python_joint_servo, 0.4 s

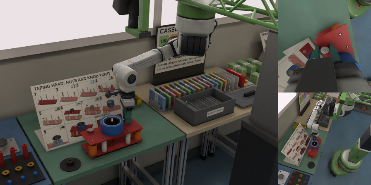R joints 38 70 -116 122 -122 81 19, 579 136 100, 0 0 -100, -96 29 0, 36. Torso joints 562. Base. Camera -572 830 931, 74 -49 -46, -54 -84 4
arm.servo_j([0.659, 1.217, -2.029, 2.132, -2.122, 1.408, 0.332])
arm.gripper.move(0.036)
torso.move(0.562)
base.move(0.000, 0.000, 0.000)

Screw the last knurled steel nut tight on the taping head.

arm.servo_j([0.521, 1.407, -2.142, 2.124, -2.039, 1.197, -0.496])
